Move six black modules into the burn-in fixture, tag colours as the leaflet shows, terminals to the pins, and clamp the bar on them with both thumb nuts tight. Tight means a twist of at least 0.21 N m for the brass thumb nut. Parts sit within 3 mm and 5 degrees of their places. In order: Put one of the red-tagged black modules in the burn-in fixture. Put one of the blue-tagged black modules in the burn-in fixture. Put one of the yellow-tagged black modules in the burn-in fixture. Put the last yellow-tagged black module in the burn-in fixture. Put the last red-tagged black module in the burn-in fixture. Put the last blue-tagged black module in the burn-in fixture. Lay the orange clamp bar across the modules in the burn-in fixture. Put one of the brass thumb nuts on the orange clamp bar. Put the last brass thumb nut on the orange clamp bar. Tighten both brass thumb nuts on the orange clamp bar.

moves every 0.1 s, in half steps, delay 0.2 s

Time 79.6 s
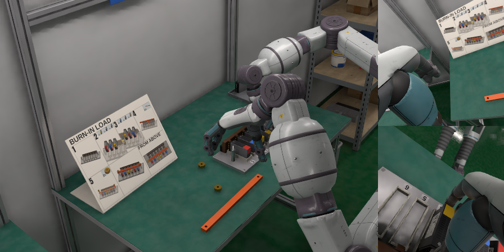C532 R568771672481597513574523436061t522505654i521616655m509555579e650687729 L527686513500600500593500464119t521514652i530370654m506370654e583713431

Rt500488500i500506500m500499508
Rt500489499m500498509
Rt500495499i500499500m500500508
Rt500501500m500501506
Rt500503500i500502499
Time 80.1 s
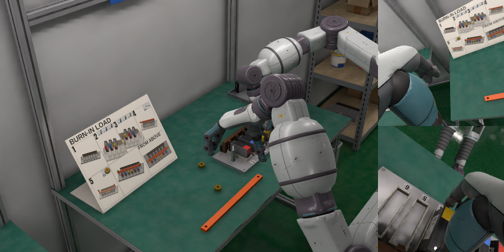C532 R568771672482597513574522436076t521491653i521621655m509553588e649687729 L527686513500600500593500464119t521514652i530370654m506370654e583713431

hold
hold
R504478512
R510458528500504498500t500498500i500507498
R518452556498520498500e552484518
R528464582496538496500e570492524
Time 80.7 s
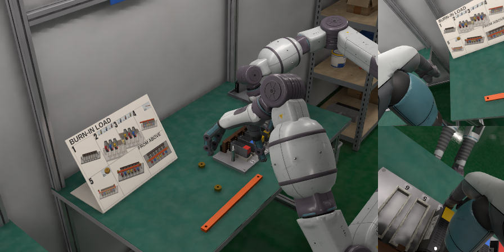C532 R568770672482598513574522436072t521494653i521617656m509555592e650687729 L526686513500600500593500464119t521514652i530370654m506370654e583713431

R534480600492552494500e584506528
R536494604490562492500e592516528
R534500602490568494500e592518524
R534500598490570496500e592518520
R534500594488570496500
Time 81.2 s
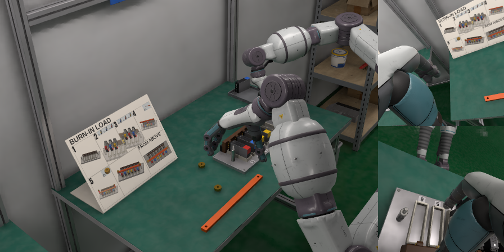C532 R576762693491599513547516413075t521491653i522620656m509555592e669687736 L527686513500600500593500464119t521514652i530370654m506370654e583713431

R534498594488572498500
R534500596488572500500
R534500596490570502500e600522502
R538500600490568504500e600518498
R540500600490566506500e596520494
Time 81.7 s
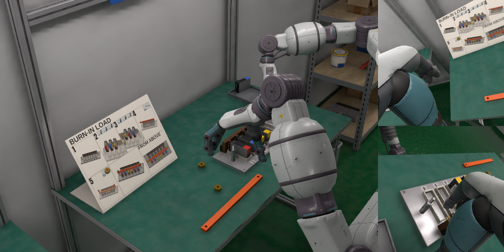C532 R584761718500600504485504401075t521491653i522620656m509555592e693693740 L527686513500600500593500464119t521514652i530370654m506370654e583713431

R538500598492560506500
R534502590494548506500
R528508574496534504500
R520512556498520504500
R510510530500510502500
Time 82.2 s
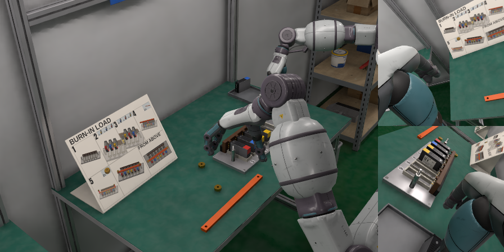C532 R594762744497600496434495425075t521491653i522620656m509555592e716698739 L527686513500600500593500464119t521514652i530370654m506370654e583713431

hold
hold
R500498498502498500500
R500502500
R498520496502498500500
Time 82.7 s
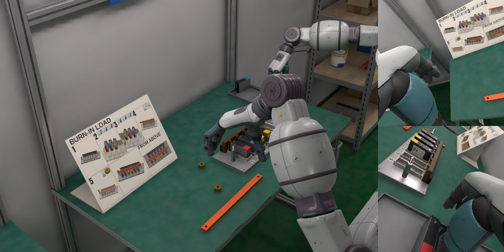C532 R596763751495600495427493432075t521491653i522620656m509555592e719700739 L527686513500600500593500464119t521514652i530370654m506370654e583713431

R496538494502496500500
R498548494
R500546498
R500536498
R500526500
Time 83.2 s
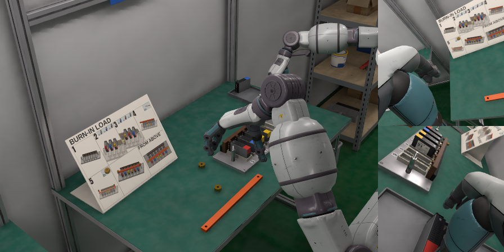C532 R596770751495600496429494430075t521491653i522620656m509555592e718700739 L527686513500600500593500464119t521514652i530370654m506370654e583713431

R500514500
hold
hold
Rt500502500i500503499
Rt500506500i500499499
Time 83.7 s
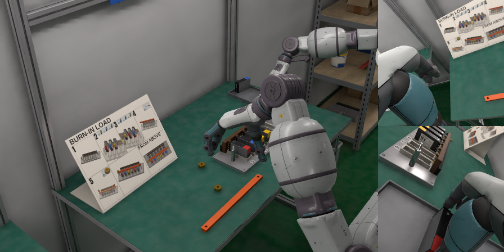C532 R596776750495600496429494430075t521491653i522620656m509555592e717701739 L527686513500600500593500464119t521514652i530370654m506370654e583713431

Rt500509500i500496499
Rt500510500i500495498
Rt500510500i500508498
Rt500506500i500502500
Rt500510501i500491501m500500497
Rt501515500i501481501m500499496
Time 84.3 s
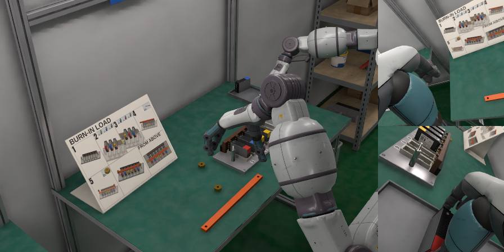C532 R596776750495600496429494430062t521504653i521616655m509555592e718701739 L527686513500600500593500464119t521514652i530370654m506370654e583713431

Rt501516500i501484501m500500496
Rt501518500i501484501m500500496
Rm500500496
Rm500500496
Rm500500496
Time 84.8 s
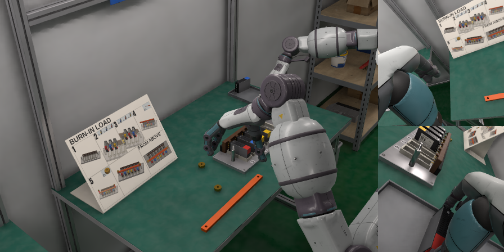C532 R596776750495600497429494430057t521507654i522614655m509555587e718701739 L527686513500600500593500464119t521514652i530370654m506370654e583713431

hold
Rt501518499m500500496
hold
R500494500
R500484500m500501499
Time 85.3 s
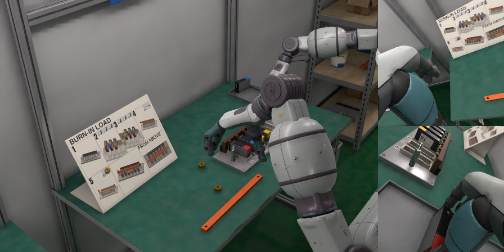C532 R596776750495600497429494430057t521507654i522614655m509555581e718701739 L527686513500600500593500464119t521514652i530370654m506370654e583713431

R500466500
R500450498e506488500
R500436498 Le498502502
R498432498
R500446500
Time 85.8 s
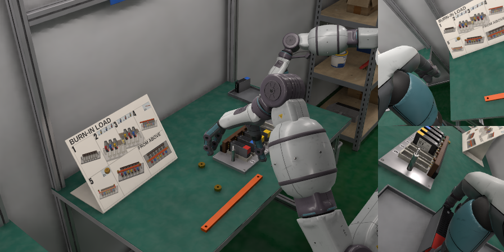C532 R596770750495600496429494430057t522507653i522614655m509556579e719700739 L526686513500600500593500464119t521514652i530370654m506370654e583713431

R498458502
R500478502
hold
hold
hold
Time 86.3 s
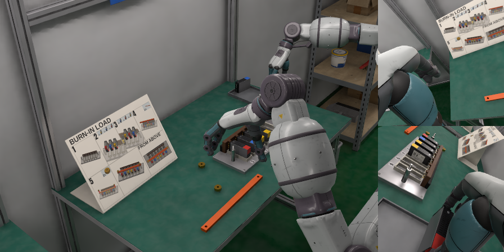C532 R596757750495600496429494430057t522507653i522614655m509556579e719699739 L527686513500600500593500464119t521514652i530370654m506370654e583714431

R502494478500508500500
R504486452498516502500
R506478428498528504500
R508474412498538504500
R508472404498546506500
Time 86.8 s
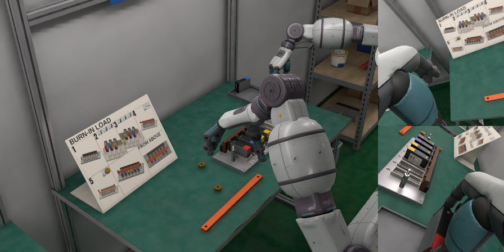C532 R596756744495600496423493436057t522507653i522614655m509556579e723700738 L526686513500600500593500464119t521514652i530370654m506370654e583714431

R508472404498552506500
R506474408498554506500e560526478 Le500502500
R506478414498554508500
R498480416498554508500
R492486418500550508500
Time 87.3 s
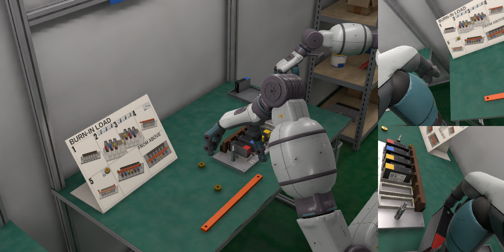C532 R598749721490600499404490475057t522507653i522614655m509556579e739704733 L527686512500600500593500464119t521514652i530370654m506370654e583714431

R486494422502548506500
R476502424502548506500
R468508426502550506500
R456516430502550506500
R446524434502550506500e350456531
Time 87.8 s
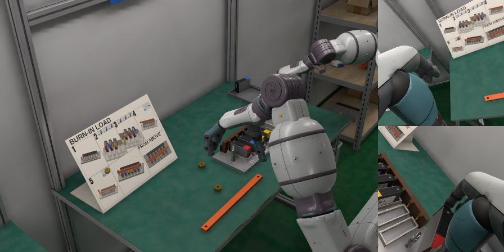C532 R595747700485599505403484520057t522507653i522614655m509556579e738704734 L527686513500600500593500464119t521514652i530370654m506370654e582714431

R440528436504546504500e326462529
R440532434504540502500e314470515
R448534444504532502500
R460530458504520500500
R478524476502510498500
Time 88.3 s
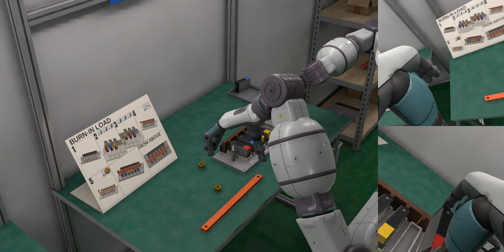C532 R581754683484598513420479556057t522507653i522614655m509556579e701695740 L526686513500600500593500464119t521514652i530370654m506370654e582714431

R492510490
hold
R502498500
hold
R502512500
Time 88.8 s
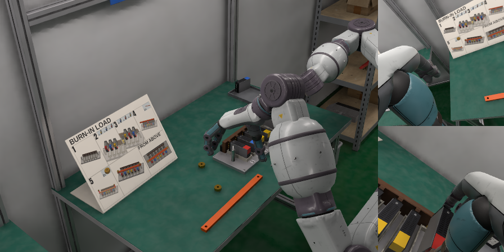C532 R577758679485598515424479561057t522507653i522614655m509556579e683694739 L527686513500600500593500464119t521514652i530370654m506370654e582714431

R504528500502502500500
R504540500
R500542502e492510500
R498538502
R498534502
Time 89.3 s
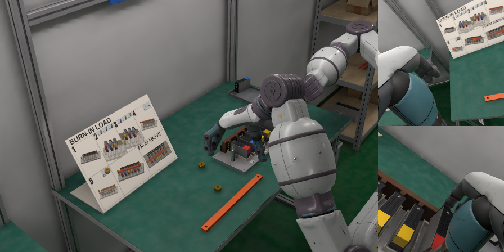C532 R577764679485598516425478562057t522507653i522614655m509556579e682697739 L527686513500600500593500464119t521514652i530370654m506370654e583714431

R498528500
R500518500t500517500
R500512498t500508500i501493501
Rt500499500i500499500
R500506500498500498500i501500500
